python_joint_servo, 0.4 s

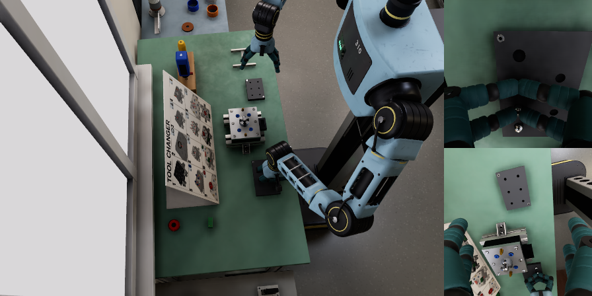R joints 10 74 -43 135 58 -72 -113, 301 -234 1030, 3 13 -99, -98 20 0, 112, tips 19 -66 131, 19 66 131, -19 66 131, -19 -66 131. L joints 21 40 -76 101 -148 70 66, 289 146 847, 0 0 -100, 100 0 0, 0, tips 19 5 108, 19 -5 108, -19 -9 110, -19 9 110. Torso joints 918. Base. Camera 482 577 2106, -1 -41 -91, -100 8 -2
right.servo_j([0.171, 1.298, -0.749, 2.363, 1.018, -1.265, -1.978])
right.gripper.move(0.112)
right.move_thumb(0.019, -0.066, 0.131)
right.move_index(0.019, 0.066, 0.131)
right.move_middle(-0.019, 0.066, 0.131)
right.move_ring(-0.019, -0.066, 0.131)
left.servo_j([0.371, 0.697, -1.328, 1.758, -2.586, 1.214, 1.146])
left.gripper.move(0.000)
left.move_thumb(0.019, 0.005, 0.108)
left.move_index(0.019, -0.005, 0.108)
left.move_middle(-0.019, -0.009, 0.110)
left.move_ring(-0.019, 0.009, 0.110)
torso.move(0.918)
base.move(0.000, 0.000, 0.000)

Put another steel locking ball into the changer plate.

right.move_thumb(0.019, -0.067, 0.131)
left.servo_j([0.373, 0.703, -1.326, 1.766, -2.582, 1.218, 1.145])
left.move_thumb(0.019, -0.001, 0.104)
left.move_index(0.019, 0.004, 0.100)
left.move_middle(-0.019, 0.004, 0.099)
left.move_ring(-0.019, -0.004, 0.100)
